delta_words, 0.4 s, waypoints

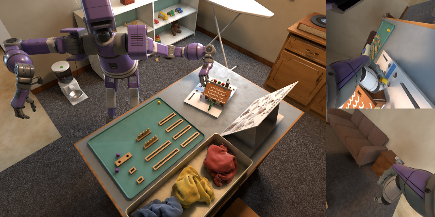R -694 814 675, 0 100 0, -41 0 -91, 34, tips 15 22 125, 24 71 126, 6 71 125, -10 40 66. L 283 942 1028, 27 88 -40, 65 14 75, 9, tips 15 -35 125, 24 -60 126, 7 -56 125, -10 -44 56. Base. Camera 1816, 0 76 65, 100 1 0

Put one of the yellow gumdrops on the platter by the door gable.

R right 0 open 1t500500500i500500500m500500500r500500499 L right 3 down 7 near 3 tipaway 0 close 9t502492498i499508497m500501500r500501501 B500500500
